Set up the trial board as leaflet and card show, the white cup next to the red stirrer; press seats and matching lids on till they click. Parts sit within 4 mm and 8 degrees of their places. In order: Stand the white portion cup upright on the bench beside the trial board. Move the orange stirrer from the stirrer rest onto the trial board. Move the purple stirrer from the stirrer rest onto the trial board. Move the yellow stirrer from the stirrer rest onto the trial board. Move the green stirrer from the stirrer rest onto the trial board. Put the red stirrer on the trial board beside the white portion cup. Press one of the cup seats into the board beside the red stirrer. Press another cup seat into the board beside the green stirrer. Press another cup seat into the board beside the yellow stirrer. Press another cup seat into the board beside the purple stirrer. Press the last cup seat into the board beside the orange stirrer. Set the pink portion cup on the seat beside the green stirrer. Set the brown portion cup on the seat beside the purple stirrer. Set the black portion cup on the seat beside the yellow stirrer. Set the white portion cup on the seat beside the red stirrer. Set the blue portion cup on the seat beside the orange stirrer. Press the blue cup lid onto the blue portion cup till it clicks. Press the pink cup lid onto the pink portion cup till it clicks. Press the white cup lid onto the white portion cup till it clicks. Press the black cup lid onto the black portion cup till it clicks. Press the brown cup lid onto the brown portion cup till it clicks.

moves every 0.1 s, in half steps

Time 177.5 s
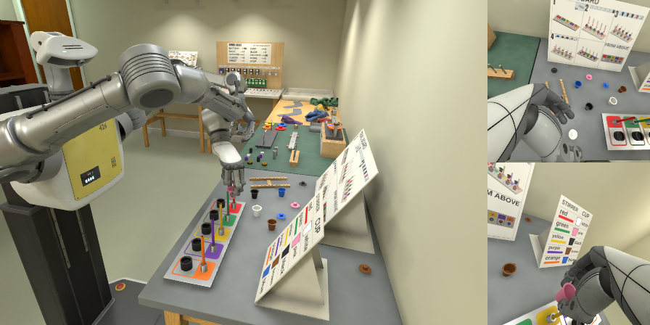C522 R491597439497599489546491411020t516533634i526568635m507569635r489544563e448510396 L493581525460572444413450498046t513481634i526418636m507418636r489457571e415527596

R433494561500538500500t500501500m500499500r500501501
R438512555500538502500t500502500i500499500m500499500r500500502
R452534544500538502500t500505499m500498499
R463554532500540502500t500506499r500500499
R475574521500540502500t500504499r500500499
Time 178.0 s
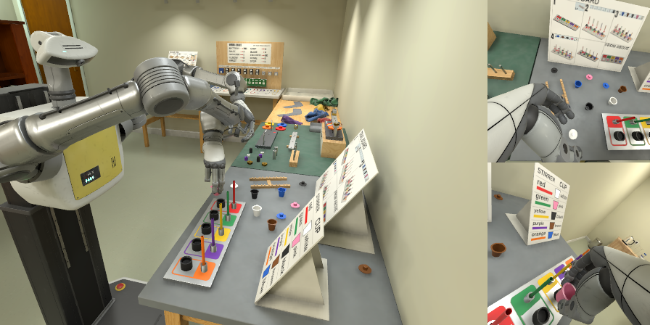C522 R477604452493599490509491401020t516533634i525568635m507570635r489545564e450517410 L493581525460572444413450498046t513481634i526418636m507418636r489457571e415527596

R484582511500536500500t500502500
R492576502502530500500t499501500m500498500r500500502
R496558496502522500500i500499500m500499500
R498530496t500501500r500499503
R498510496500504500500
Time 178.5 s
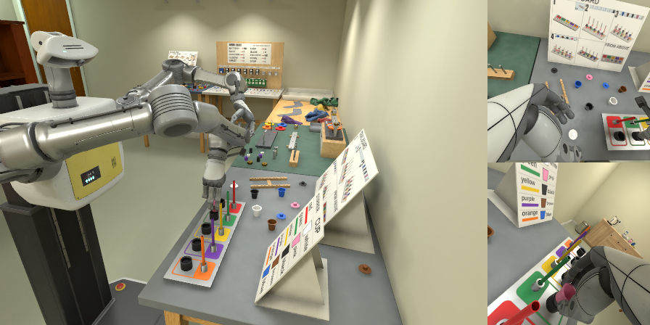C522 R476619453491599492490491401022t515531634i526568635m507570635r489544567e454531413 L493581525460572444413450498046t513481634i526418636m507418636r489457571e415527596

Ri500501500r500499502
hold
Rr500500502
R494504498502500502500i500499500
R490510498502500504500t500501500
